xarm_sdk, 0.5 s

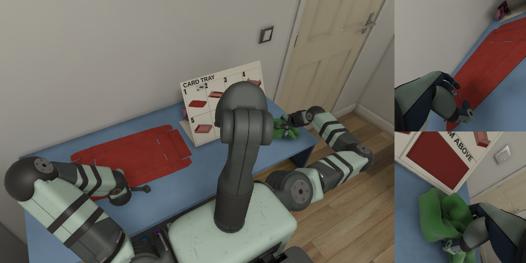R 435 -604 32, 7 -4 -100, 87 -49 8, 63, tips 13 1 105, 18 77 105, 3 75 105, -11 73 103. L 464 172 82, 26 -2 -97, -96 6 -26, 20, tips 14 -17 90, 14 -61 91, 5 -37 63, -8 -33 55. Base. Camera -152 192 911, 62 -34 -71, -48 -88 0
right.set_servo_cartesian([435.0, -603.7, 31.6, 175.3, 0.1, 60.5])
right.set_gripper_position(660)
right.move_thumb(12.7, 1.1, 104.5)
right.move_index(18.1, 77.4, 105.3)
right.move_middle(3.0, 75.3, 105.3)
right.move_ring(-10.7, 73.0, 102.6)
left.set_servo_cartesian([463.7, 171.7, 81.9, -164.9, -0.1, -93.4])
left.set_gripper_position(206)
left.move_thumb(13.5, -16.8, 90.0)
left.move_index(13.8, -61.2, 91.1)
left.move_middle(5.2, -36.6, 62.6)
left.move_ring(-8.4, -33.3, 55.4)
base.move(0.0, 0.0, 0.0)

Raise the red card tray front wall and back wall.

right.set_servo_cartesian([433.9, -600.2, 50.7, 174.5, -0.2, 61.5])
right.set_gripper_position(651)
right.move_thumb(12.9, 2.0, 103.9)
right.move_index(17.7, 77.1, 105.5)
right.move_middle(3.0, 76.4, 105.0)
right.move_ring(-10.2, 77.3, 101.7)
left.set_gripper_position(210)
left.move_thumb(13.6, -16.7, 90.0)
left.move_index(13.1, -61.3, 91.3)
left.move_middle(5.2, -36.7, 62.8)
left.move_ring(-8.5, -33.3, 55.5)
base.move(0.1, 0.0, 0.0)
